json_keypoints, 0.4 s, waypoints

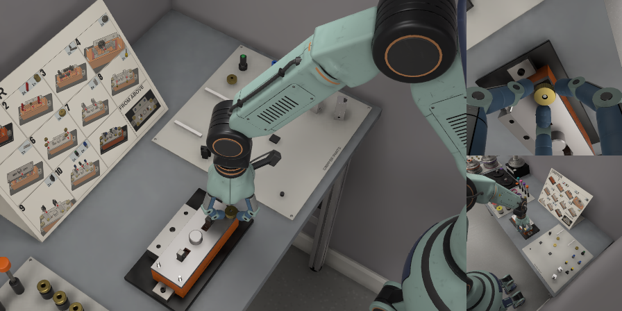R 408 169 74, 0 0 -100, -52 85 0, 27, tips 0 -22 146, 19 11 146, -19 10 146. Base. Camera 47 704 1153, 32 -49 -81, -83 -56 0
{"arm": {"points": [408.1, 168.8, 193.9, 420.4, 148.5, 73.9, 395.8, 189.0, 73.9], "thumb": [0.0, -22.0, 146.3], "index": [18.7, 10.6, 146.5], "middle": [-19.1, 9.9, 146.0]}, "base": [0.0, 0.0, 0.000]}

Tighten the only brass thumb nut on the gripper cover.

{"arm": {"points": [408.1, 168.9, 193.0, 418.9, 151.3, 73.0, 397.4, 186.6, 73.0], "thumb": [0.0, -18.0, 146.3], "index": [14.7, 8.6, 146.5], "middle": [-14.1, 8.1, 146.6]}}
